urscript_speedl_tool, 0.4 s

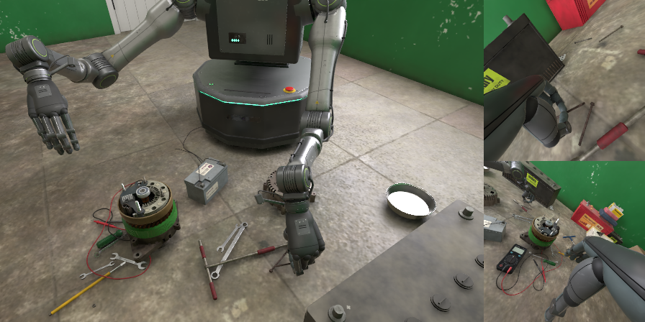R -522 469 736, 1 100 0, 51 0 -86, 114, tips 18 -13 147, 25 124 148, 5 125 149, -15 125 145, -33 123 122. L 124 739 468, 0 100 0, -18 0 98, 0, tips 21 -48 128, 23 -63 130, 8 -53 77, -12 -50 68, -26 -49 62. Camera 761, -2 62 79, 100 3 0

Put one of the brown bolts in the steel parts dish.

speedl(in_tool([0.000, 0.000, 0.000, 0.00, 0.00, 0.00]), a=5) # right
rq_move(0) # right
set_thumb([0.000, 0.000, 0.000]) # right
set_index([0.000, 0.000, 0.000]) # right
set_middle([0.000, 0.000, 0.000]) # right
set_ring([0.000, 0.000, 0.000]) # right
set_little([0.000, 0.000, 0.000]) # right
speedl(in_tool([0.000, 0.000, -0.006, 0.00, 0.00, 0.00]), a=5) # left
rq_move(255) # left
set_thumb([0.000, 0.000, 0.000]) # left
set_index([0.000, 0.000, 0.000]) # left
set_middle([0.000, 0.000, 0.000]) # left
set_ring([0.000, 0.000, 0.000]) # left
set_little([0.000, 0.000, 0.000]) # left
